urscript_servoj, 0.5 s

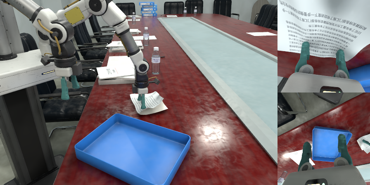R joints -21 26 15 105 -9 50 4, 400 49 230, 0 -1 -100, -59 81 0, 72. L joints 25 57 -12 100 23 26 1, 384 415 29, -1 0 -100, 81 -58 -1, 72. Torso joints 680. Camera 1015 -258 535, -62 65 -44, 72 69 -2
servoj([-0.3730, 0.4566, 0.2590, 1.8314, -0.1513, 0.8763, 0.0736]) # right
rq_move(0) # right
servoj([0.4442, 0.9887, -0.2135, 1.7524, 0.4085, 0.4498, 0.0162]) # left
rq_move(1) # left
set_torso([0.680])

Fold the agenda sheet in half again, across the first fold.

servoj([-0.3735, 0.4589, 0.2587, 1.8287, -0.1516, 0.8779, 0.0739]) # right
servoj([0.4605, 1.0442, -0.1944, 1.7197, 0.4177, 0.4186, 0.0080]) # left
rq_move(36) # left
